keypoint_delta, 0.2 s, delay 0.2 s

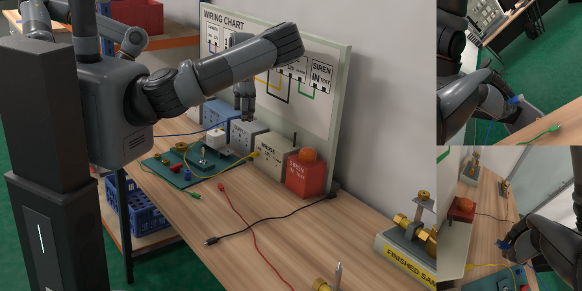R 97 534 1272, 0 100 -1, 3 -1 -100, 10, tips 16 33 123, 25 59 125, 6 60 124, -14 43 56. L -350 534 1380, 0 100 0, 84 0 55, 10, tips 17 -32 123, 24 -58 125, 6 -59 124, -14 -43 56. Base. Camera 747, 1 45 89, 100 -2 0

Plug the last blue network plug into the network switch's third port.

R501500499500500491499500511t503518494i499489496m500492497r500499500 L500500500492500494509500505t503482494i499513495m500507497r500500500 B500500573
